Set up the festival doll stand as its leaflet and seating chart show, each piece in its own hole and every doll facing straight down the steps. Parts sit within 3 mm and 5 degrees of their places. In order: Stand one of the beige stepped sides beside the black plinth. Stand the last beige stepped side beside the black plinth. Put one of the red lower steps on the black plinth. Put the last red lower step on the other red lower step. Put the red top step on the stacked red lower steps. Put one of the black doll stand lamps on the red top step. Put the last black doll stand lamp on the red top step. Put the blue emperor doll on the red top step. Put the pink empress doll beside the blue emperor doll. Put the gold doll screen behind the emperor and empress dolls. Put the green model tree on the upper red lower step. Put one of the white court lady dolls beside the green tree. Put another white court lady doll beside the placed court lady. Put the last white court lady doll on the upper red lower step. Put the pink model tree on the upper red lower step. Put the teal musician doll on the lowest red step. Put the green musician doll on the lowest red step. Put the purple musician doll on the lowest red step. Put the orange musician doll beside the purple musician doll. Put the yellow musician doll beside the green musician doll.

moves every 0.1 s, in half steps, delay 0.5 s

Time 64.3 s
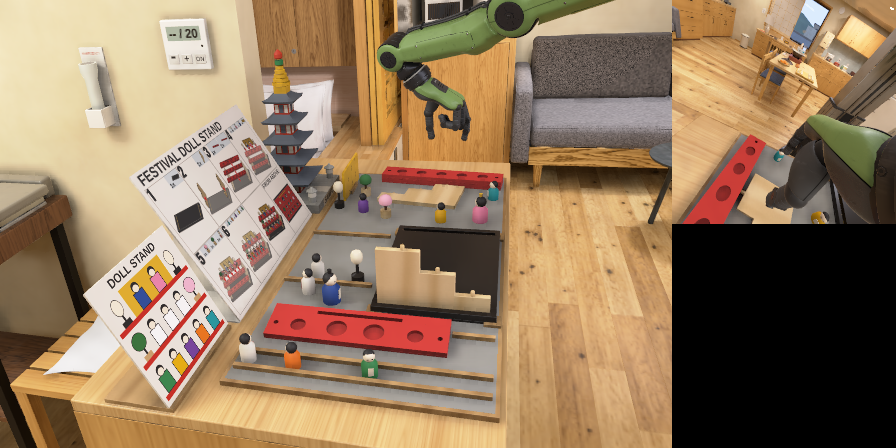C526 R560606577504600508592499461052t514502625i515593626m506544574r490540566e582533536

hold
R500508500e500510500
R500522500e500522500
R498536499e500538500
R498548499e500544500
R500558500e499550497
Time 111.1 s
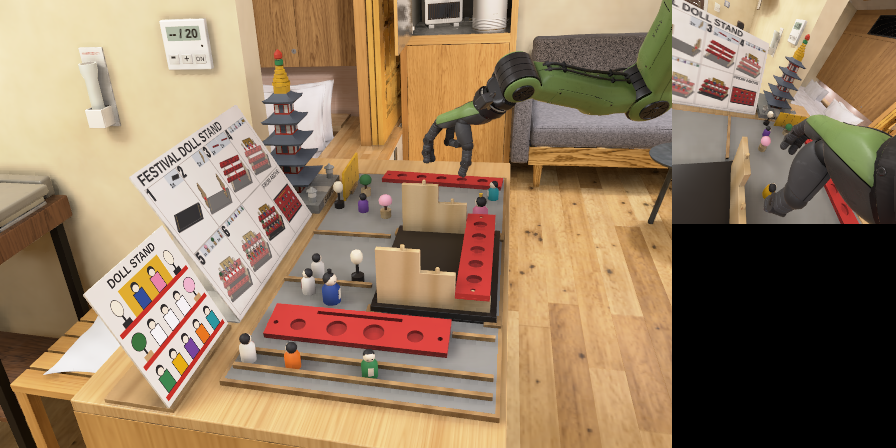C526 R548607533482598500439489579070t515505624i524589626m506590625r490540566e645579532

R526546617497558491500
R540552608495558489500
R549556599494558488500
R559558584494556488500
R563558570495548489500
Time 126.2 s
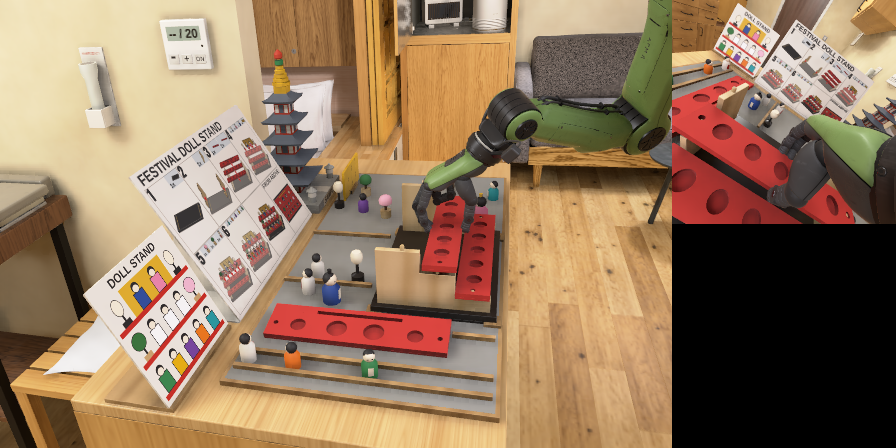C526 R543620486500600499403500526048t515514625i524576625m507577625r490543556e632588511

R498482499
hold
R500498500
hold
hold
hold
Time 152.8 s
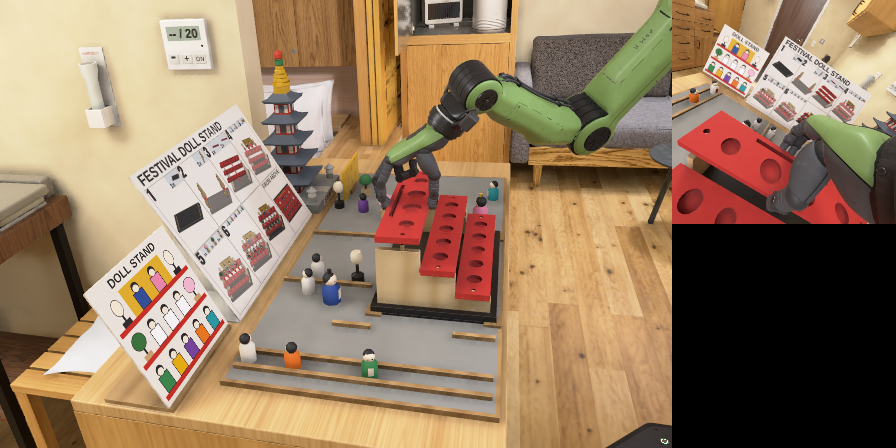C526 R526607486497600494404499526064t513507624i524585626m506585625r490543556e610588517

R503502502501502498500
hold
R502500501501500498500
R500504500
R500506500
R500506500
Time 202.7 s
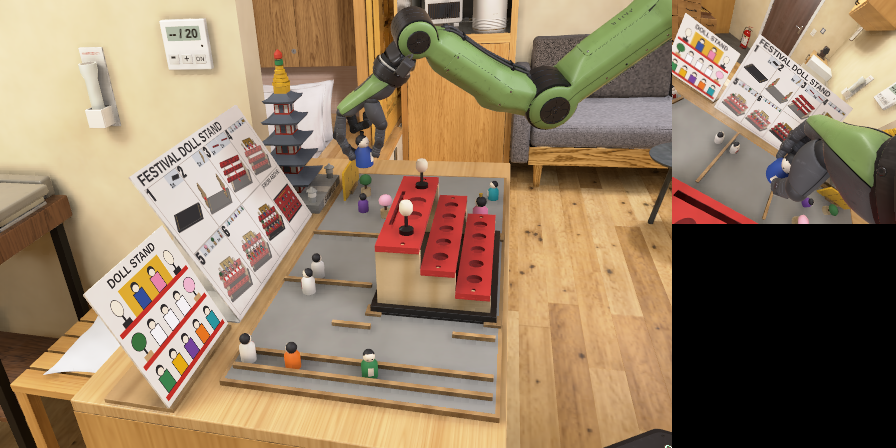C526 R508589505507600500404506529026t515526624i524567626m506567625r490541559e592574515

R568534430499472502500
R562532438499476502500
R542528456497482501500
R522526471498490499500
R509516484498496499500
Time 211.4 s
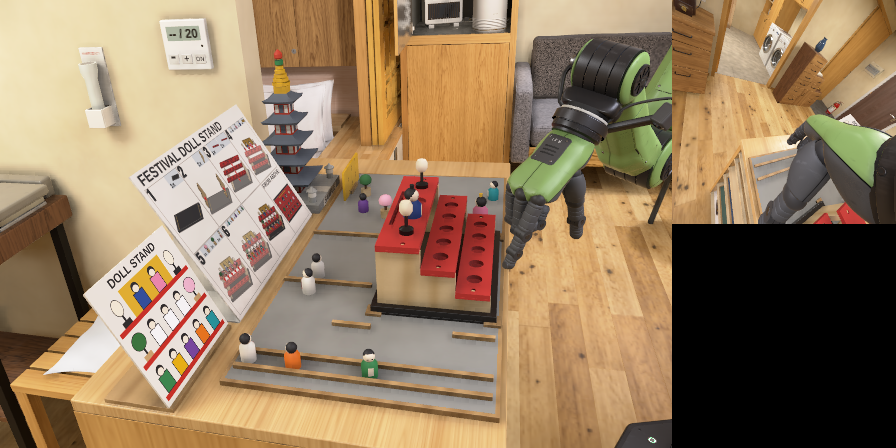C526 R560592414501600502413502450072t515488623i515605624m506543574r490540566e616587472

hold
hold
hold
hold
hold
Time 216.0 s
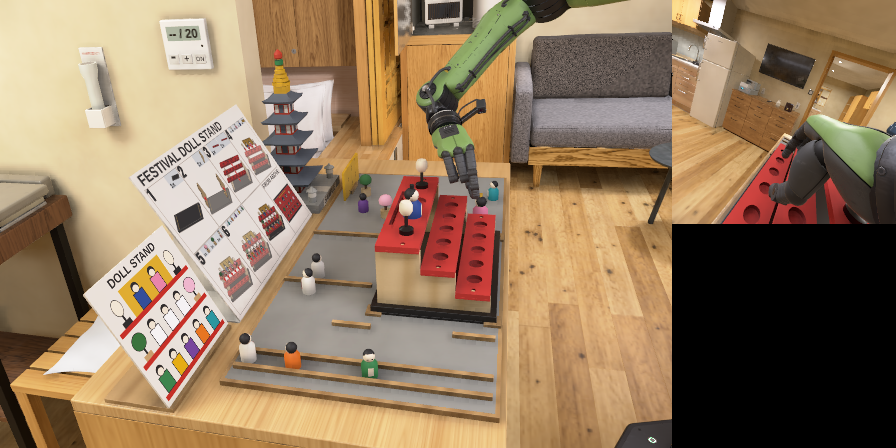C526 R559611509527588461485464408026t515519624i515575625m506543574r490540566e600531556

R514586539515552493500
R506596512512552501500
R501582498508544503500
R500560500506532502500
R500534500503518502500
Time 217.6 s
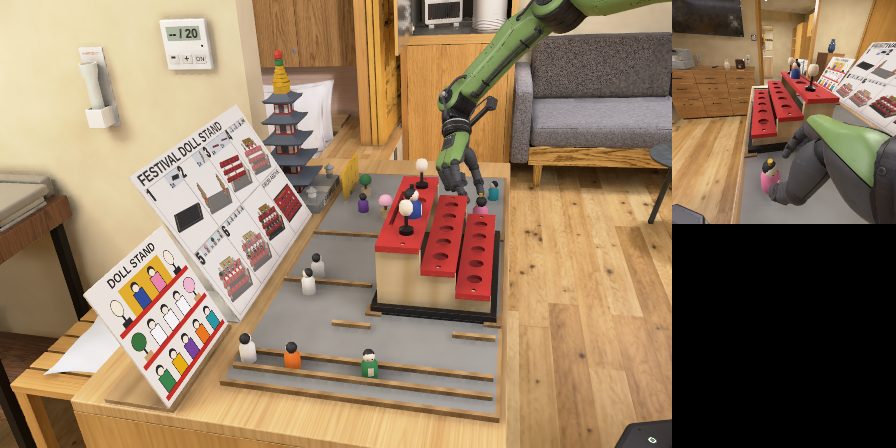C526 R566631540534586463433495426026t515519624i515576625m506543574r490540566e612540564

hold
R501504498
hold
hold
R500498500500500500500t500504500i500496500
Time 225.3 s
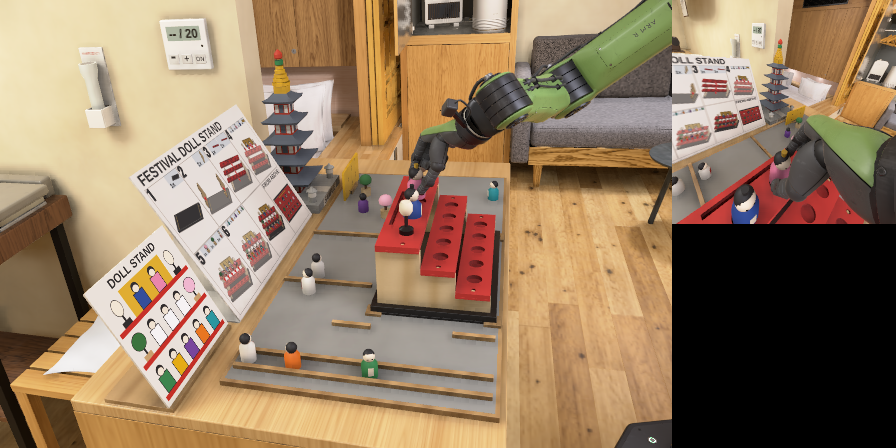C526 R532603497457590496476493597016t515525624i515568626m506543569r490541561e606575530

hold
hold
R501502498500500500500
R502506497
R504508498
R503508499500502500500
R503508499
R501508498500500500500
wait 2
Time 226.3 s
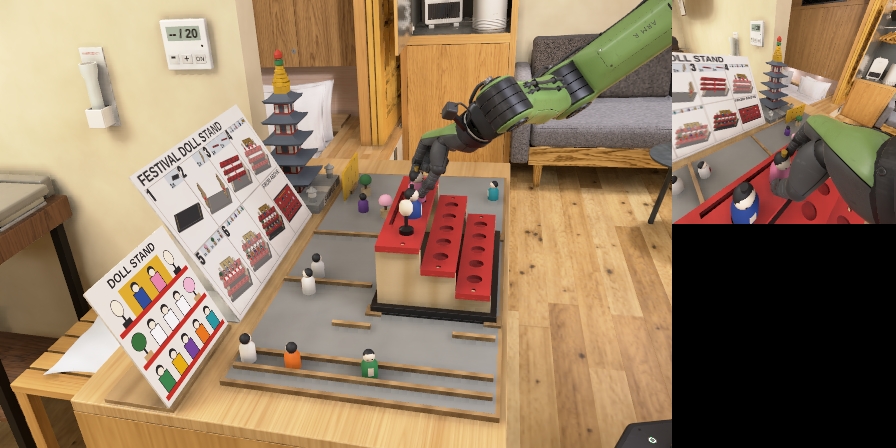C526 R532605497457590495476494597016t515525624i515568626m506543569r490541561e606575530

hold
hold
hold
R502498501t499504499i501494499
R502494501
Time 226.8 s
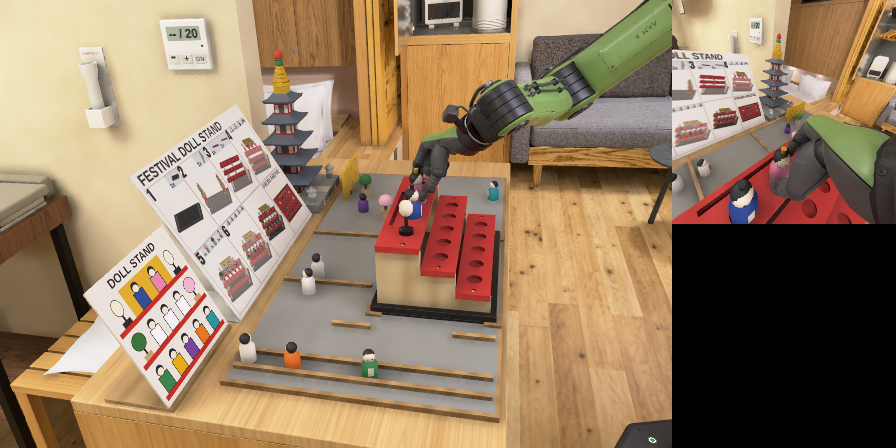C526 R532606497457590495477494597016t515526624i515568626m506543569r490541561e606576530

R500492500
R501490498
R501492498502500501500
R500496500
hold
hold
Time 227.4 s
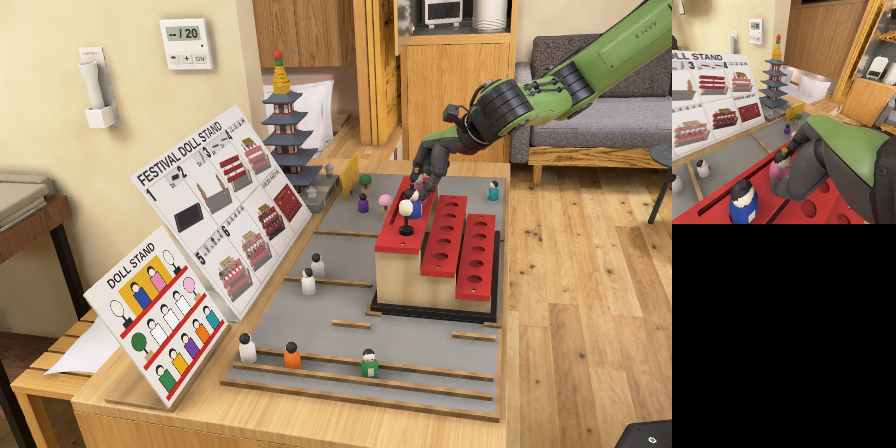C526 R532605497457590495477494597016t514525624i515568626m506543569r490541561e606575530

hold
R500500500500502500500
R499500502499504502500
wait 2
R500500500
hold
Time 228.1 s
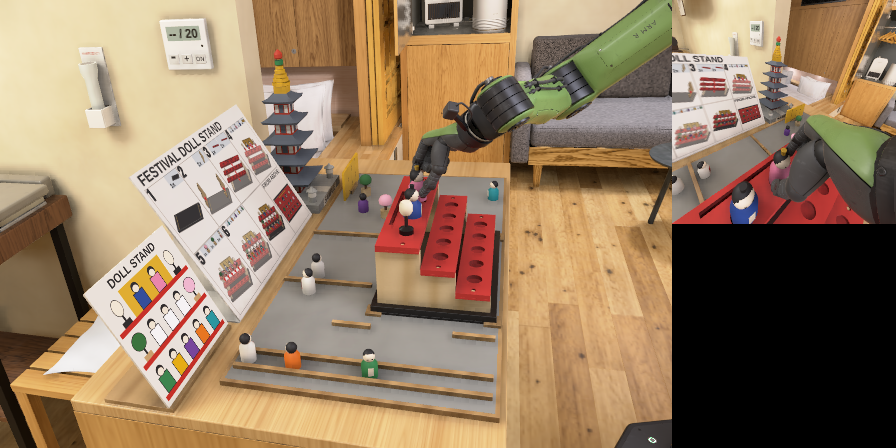C526 R532604497457590496477493597016t514525624i515568626m506543569r490541561e606575530

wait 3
R501502498
R501504498
R501506498
R500508500500500500500
R500508500
R501506498t501505499
R501504498
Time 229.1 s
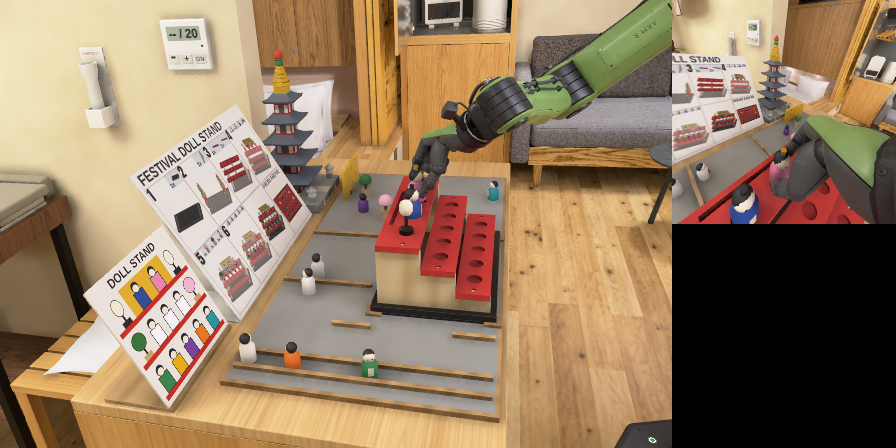C526 R532604497456590496478494597016t514525624i515568626m506543569r490541561e606575530

hold
hold
hold
hold
R500502500500502500500t501502500i500498500
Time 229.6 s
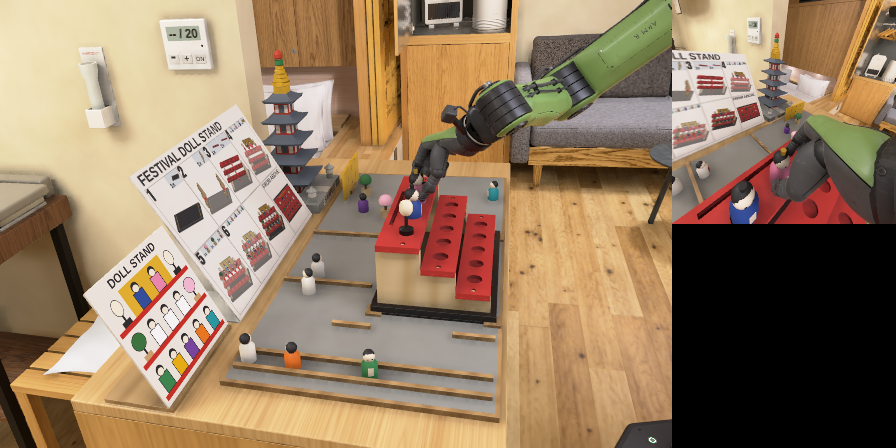C526 R532606497456590495478495597016t514525624i515568626m506543569r490541561e607576530

R500506500t499500500i500499500
Rt500498500i500501500
R501500498t500497500i500503500
R503494499t500496500i500504500
R507482500502500504500t500497500i500504500
R525454503503498514500t500499500m500500502r500499502
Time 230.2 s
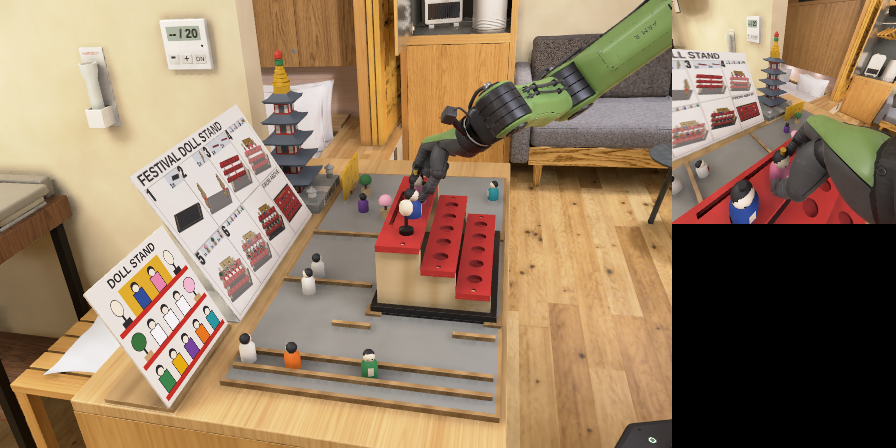C526 R532607497457590495479495598017t515525624i515568626m506543569r490541561e607576530

R538434504501496523500m500500504r500499504
R531448504501498520500m500500504
Rt501500500r500500503
Rm500500502
hold
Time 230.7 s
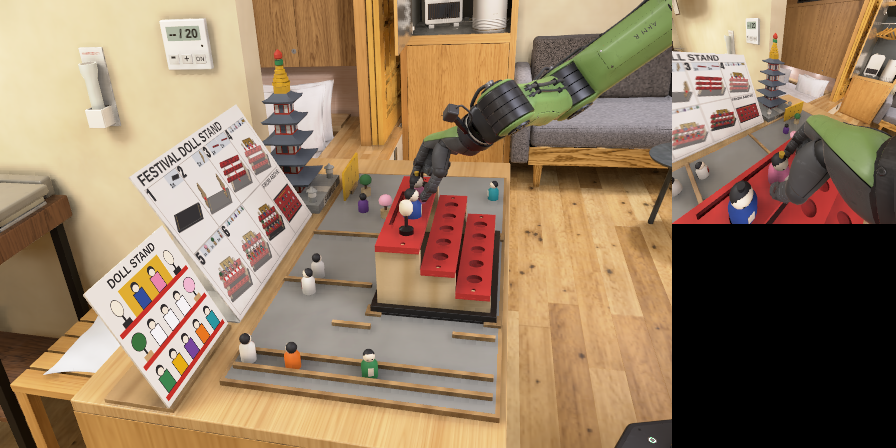C526 R533605497455589496479494598023t514520624i515573626m506543569r490541561e607576530

hold
hold
hold
hold
R490488493506492499500t500504500i500494499
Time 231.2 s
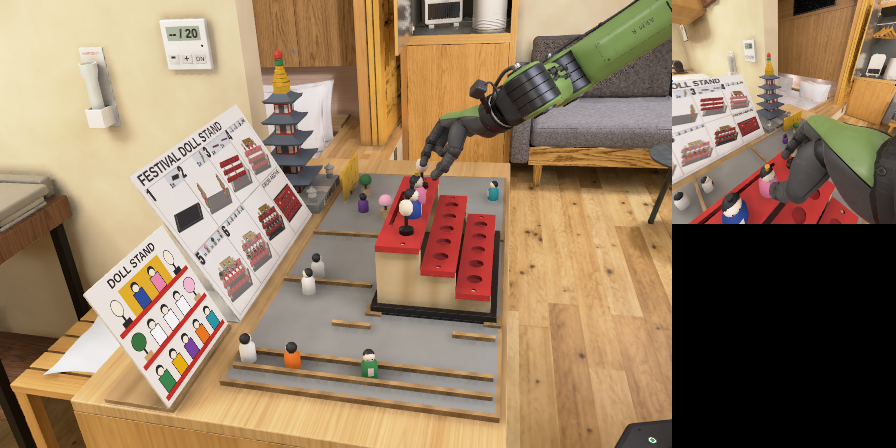C526 R538596498446584495478492597023t515521624i515574626m506543574r490540566e607571537

R479476485511484495500t500505500i500493499
R460474477515476486500
R447480471519470476500t500504500i500496500
R441484466521464473500t500501500i500499500
R442484468521462473500t501508498i501492498m500500499r500500499
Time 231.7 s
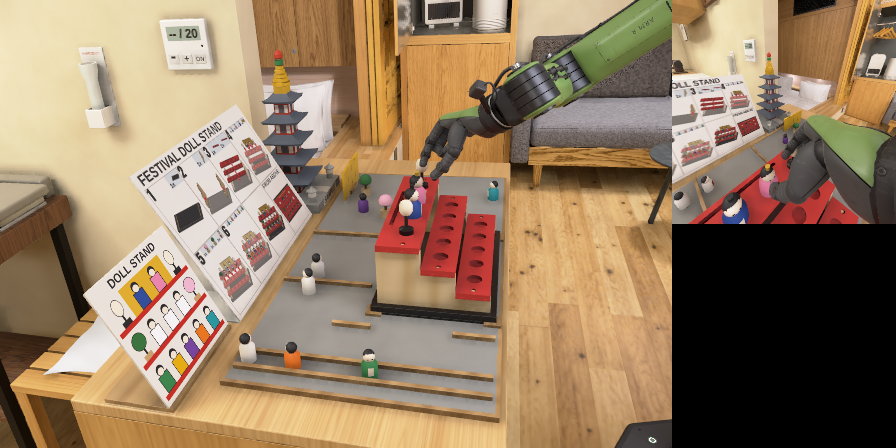C526 R538596498446584495478491597023t515521624i515574626m506543574r490540566e607571537

R444480469521460473500t500502500i500498500m500501500r500500501
R447474468521460473500t501509498i501492498m500501498r500500498
R451470469519460476500t499499500i499502500m500500501r500500501
R457470468516462480500t500507498i500493498m500500499r500500498
R467474475513468485500t499495502i499505502m500500502r500500501
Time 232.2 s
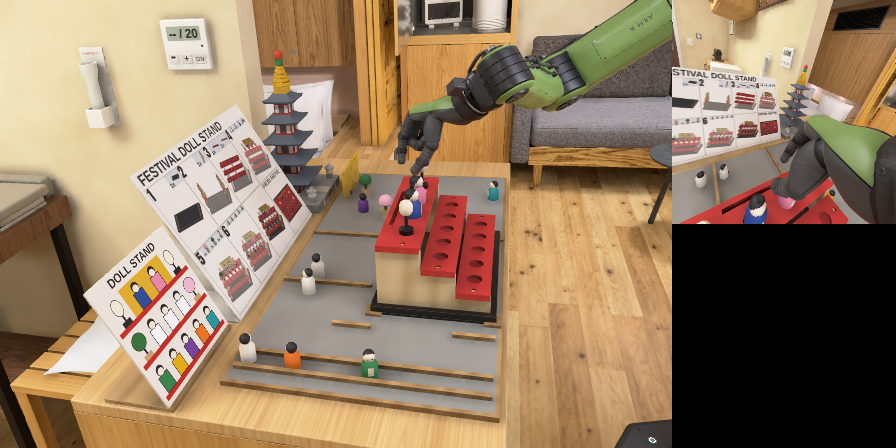C526 R525591491465594497448484584012t516528624i516565625m506543574r490540566e600571526

R478480482510476490500m500500501
R488490492506486495500
Rt500498500
R500500500
hold
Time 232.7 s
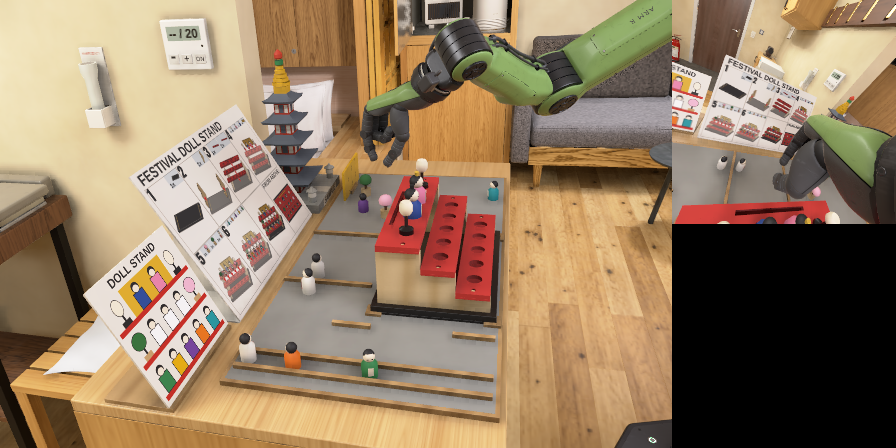C526 R514584484485599503422486562003t516534623i516560623m506543573r490540565e594568515

B500500499
B502500494
B506500483
B511500469
R499500502 B515499456
B519499445
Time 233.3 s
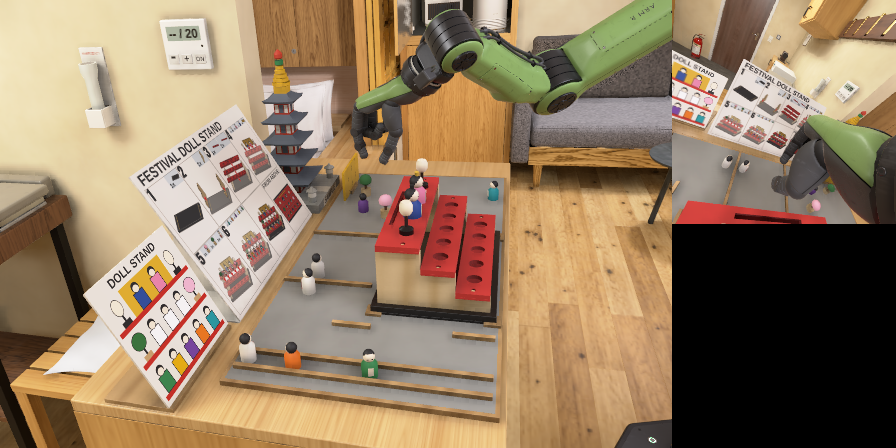C526 R512583482488599505417487554011t515528624i515565626m506543574r490540566e592566511

B522499436
R499500502500500500500 B525498429
B527498422
B529498418
B530497416
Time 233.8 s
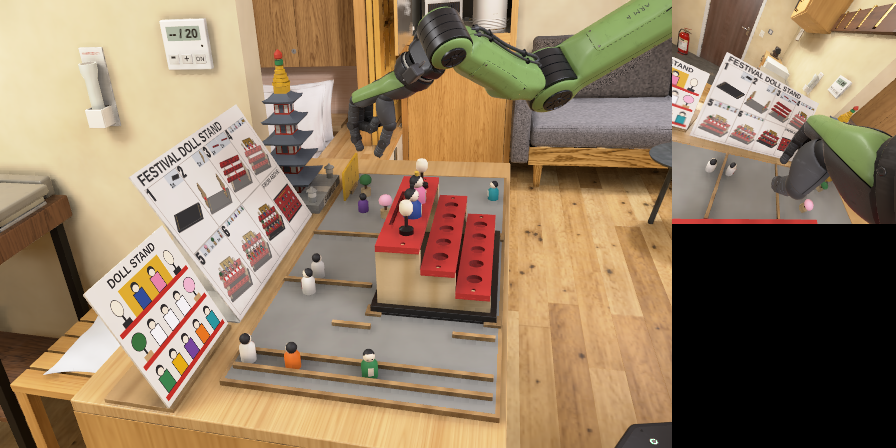C526 R510582494488599506421487560011t515528624i515565626m506543574r490540566e591566517

R502500501 B529497415
B528497418
B527498425
B525498432
R499500497 B521498440
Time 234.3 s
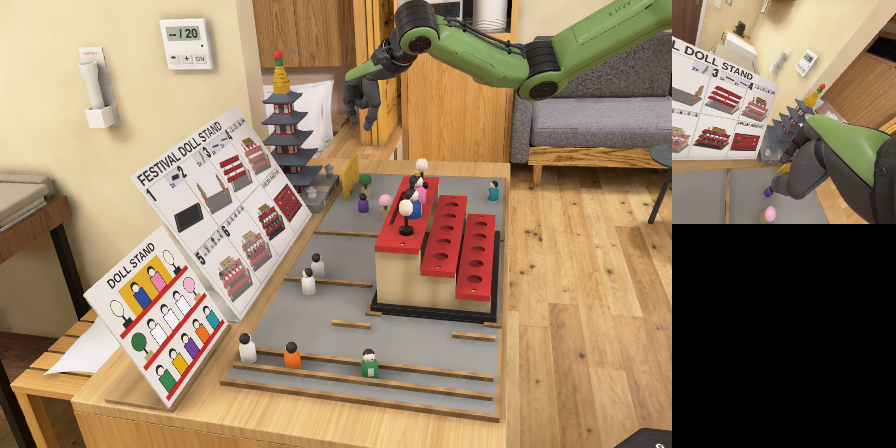C526 R509582533490599509439487578011t515528624i515565626m506543574r490540566e593566535

B518498450
B514499463
R501498498 B510499475
B505499487
R501498496
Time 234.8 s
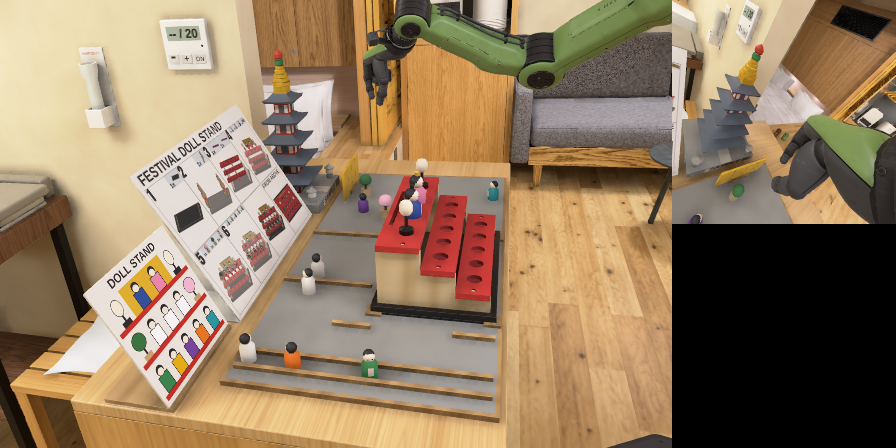C526 R520582576493599512463487592011t515528624i515565626m506543574r490540566e602566555

hold
hold
hold
hold
R488512504501490496500 B500500500
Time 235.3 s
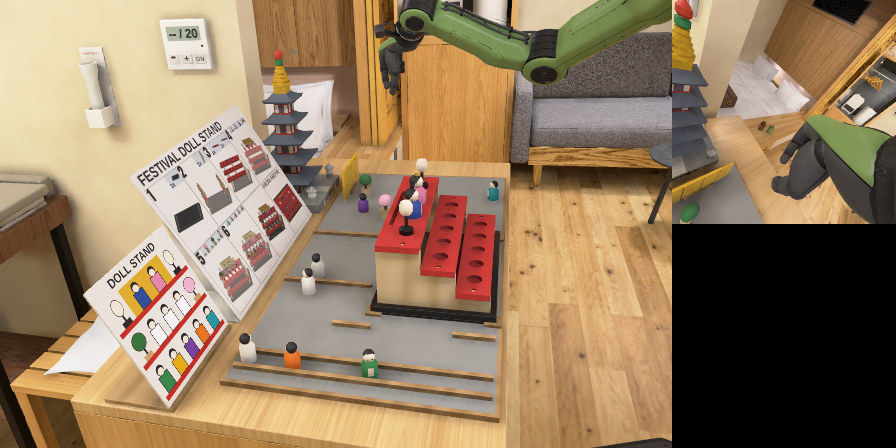C526 R528583594494599512474487596011t515528624i515565626m506543574r490540566e607566562

R474524506502478489500
R464540507502466482500
R456552504504458481500
R452560506506454480500
R452564506509450480500
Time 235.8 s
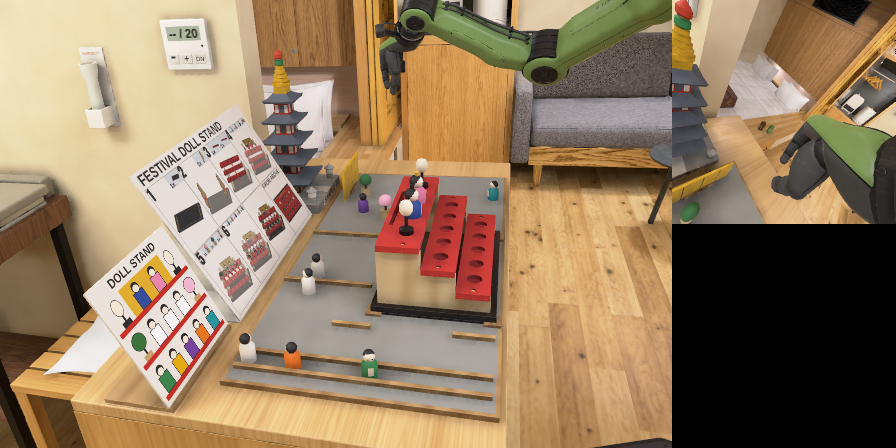C526 R528583594494599512474487596011t515528624i515565626m506543574r490540566e606566562

R454566503511450481500
R456568497512450482500
R457566488512448482500
R458564481513450485500
R460560477513452487500
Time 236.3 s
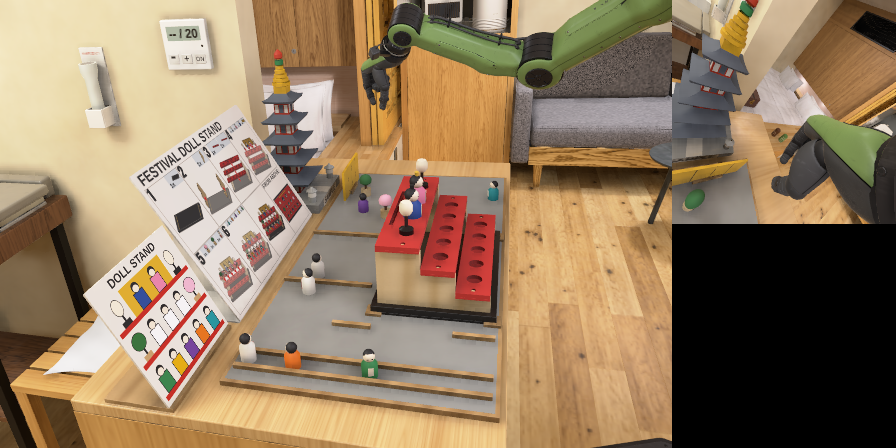C526 R518595596506599516442491581011t515528624i515565626m506543574r490540566e601567556

R467556477514458490500
R479546481510468492500
R489538485506480495500
R495520494503490499500
R498508496
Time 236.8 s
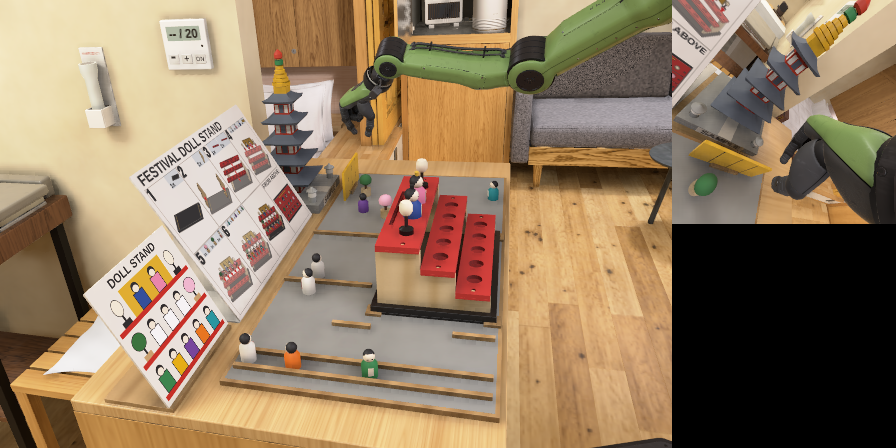C526 R508612595512595530412497547011t515528624i515565626m506543574r490540566e594567548

hold
hold
hold
R493502495498500499500
R488504489496498499500
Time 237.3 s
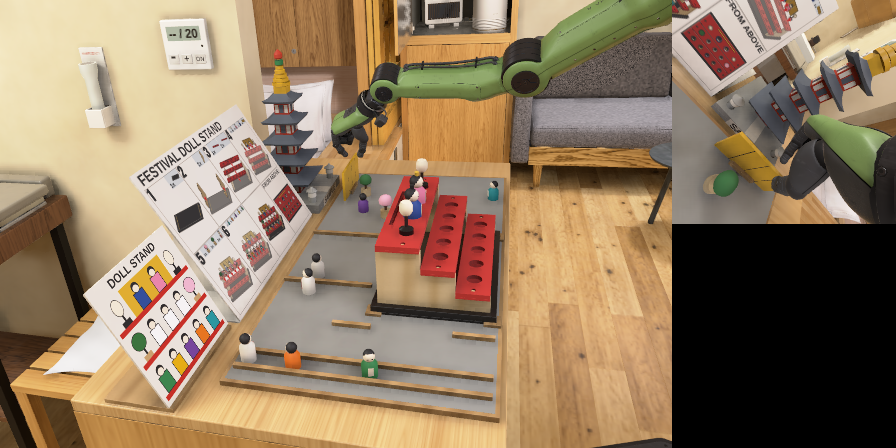C526 R503621592510592539404499527011t515528624i515565626m506543574r490540566e592567545

R488506492
R495514497
R499520502497500501500
R502528501
R500526500497500501500
R498520499499500502500
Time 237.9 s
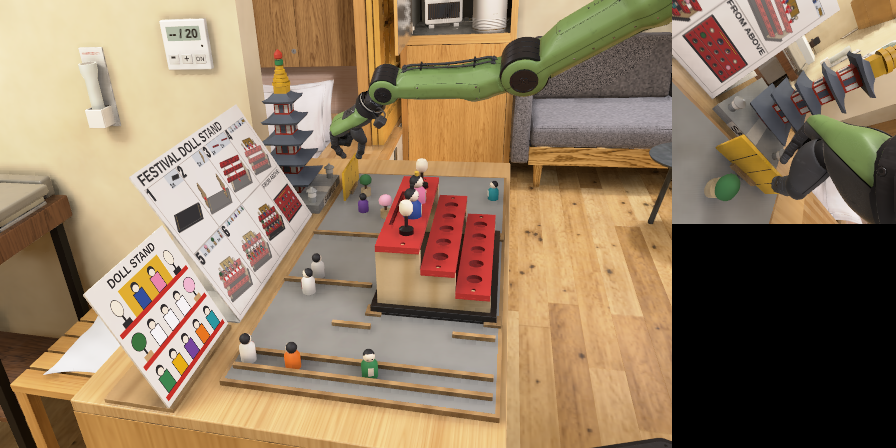C526 R502622590510592537404499527011t515528624i515565626m506543574r490540566e589565544

R498508499499500502500
hold
R500498500
hold
Rt500505500i500495500
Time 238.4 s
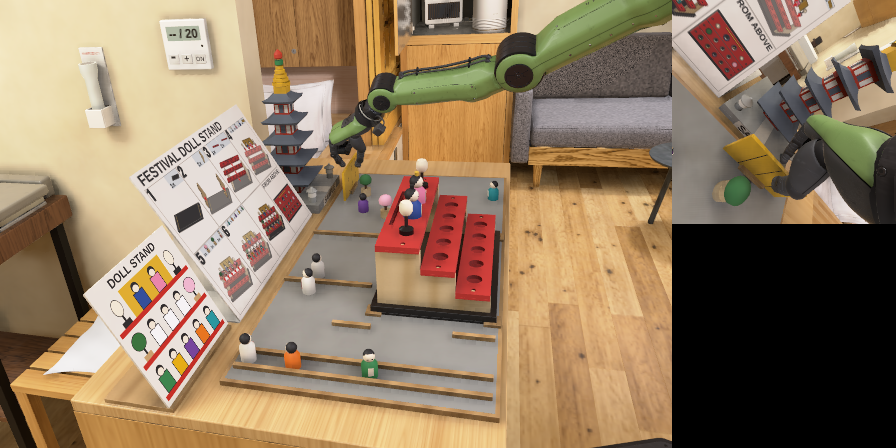C526 R502627590509593535404500527011t515528624i515565626m506543574r490540566e587563543

hold
Rt500505500i500494500
Rt500504500i501494500
Rt500504500i501494500
Rt500504500i501494500
Rt500504500i501494499
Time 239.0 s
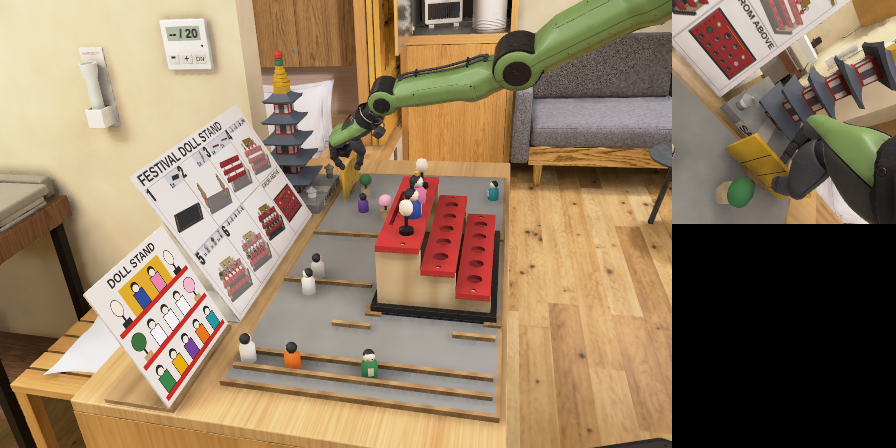C526 R502628590509593535404499527010t515529624i515564626m506543574r490540566e586562542

Rt500501499i500497499
Rt500505498i500494498m500500499r500500499
Rt501508497i501493497m500500497r500500497
hold
Ri501493498m500500497r500500497
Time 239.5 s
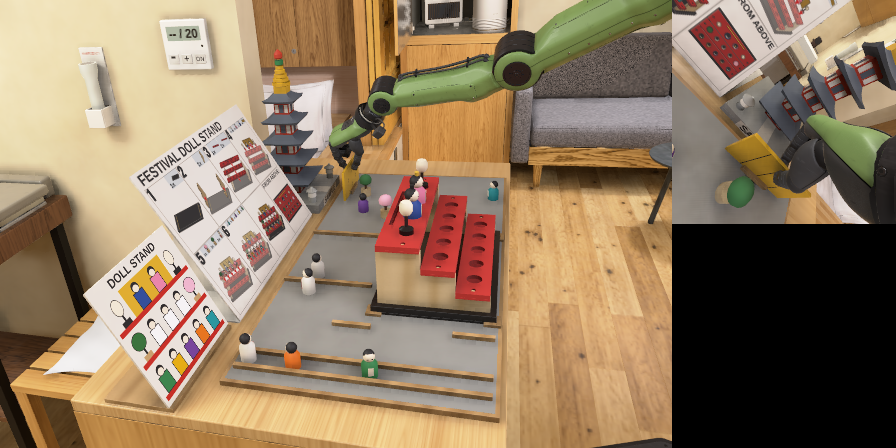C526 R502628590509593535404499527000t515536625i516555626m506543574r490540566e586562543

Ri501493498m500500497r500500497
Rm500500497
Rm500500497r500500497
hold
R500490500m500500497r500501498e500490500
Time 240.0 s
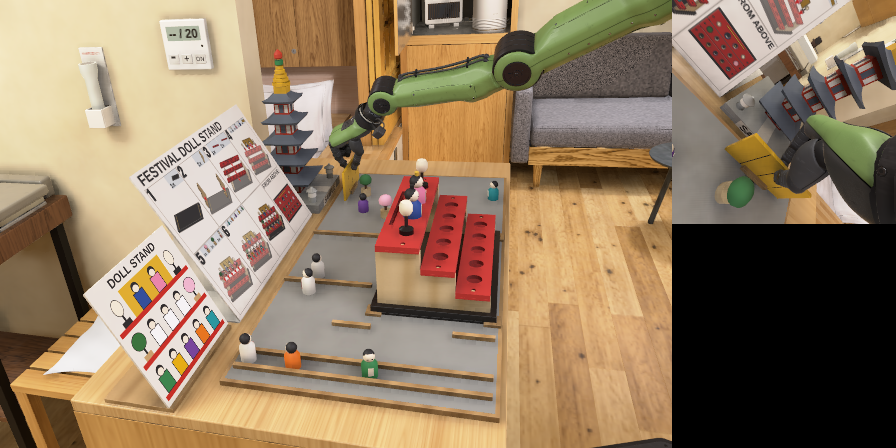C526 R502628590509593535404499527000t515537624i516554625m506544572r490540563e586562543

R500474500e500474500
R501458498e502464501
R501456498t500507498m500501499r500501499e502458501
R503468499e500466500
hold
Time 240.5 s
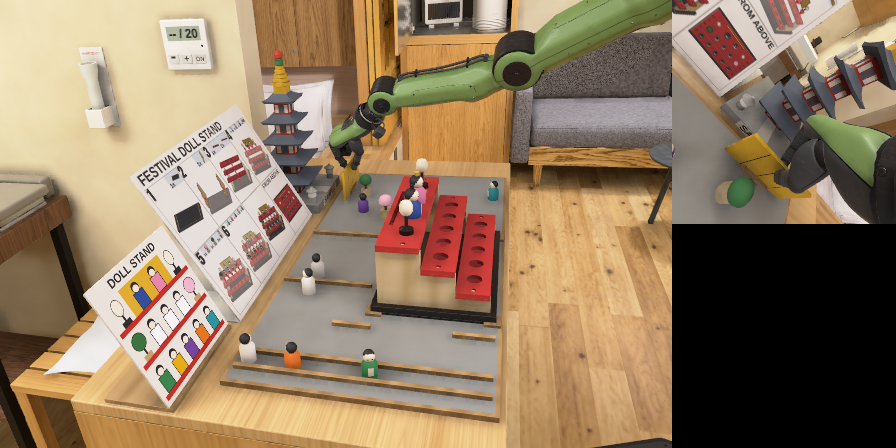C526 R502628590509593535404499527000t515537624i516554626m506544567r490540559e586562543

hold
hold
R498498499
hold
R503494499500502500500
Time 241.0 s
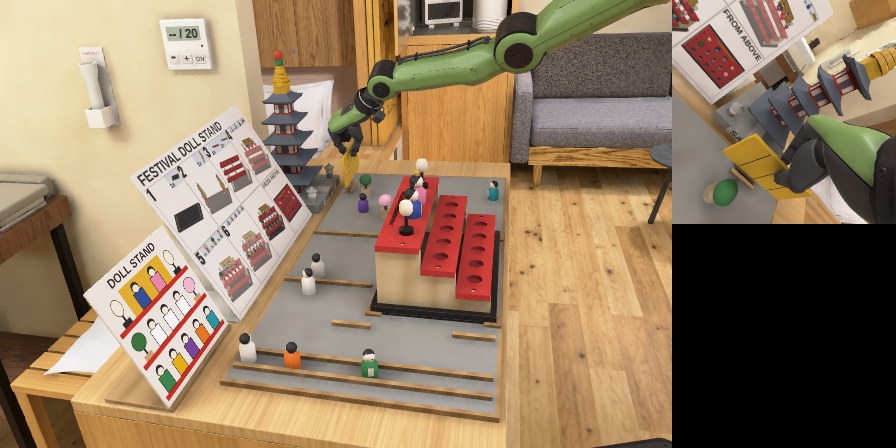C526 R502619590509593535404499527000t515537624i516554626m506545565r490542558e587554543

R511486505498508496500
R523474513496516492500
R540456516492526490500
R557444512494534488500
R569434502495538487500
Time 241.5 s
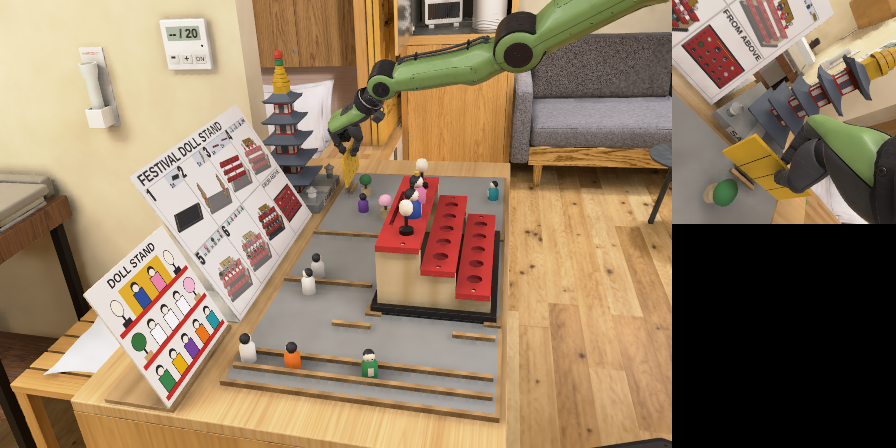C526 R502619590509593535404499527000t515537624i516554626m506545565r490542557e587554543

R579428491495540487500
R587426480497540486500
R592428476501538488500
R590436472502534489500
R583450472502530489500
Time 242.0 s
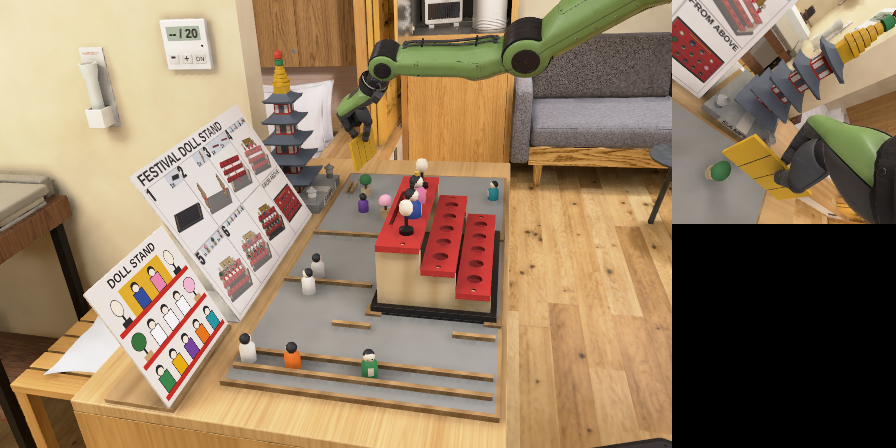C526 R513608592524593526413509549000t515537624i516554626m506545565r490542557e594558548

R562474477501522491500
R539494486502514494500
R517504492
R507502497499502497500
hold
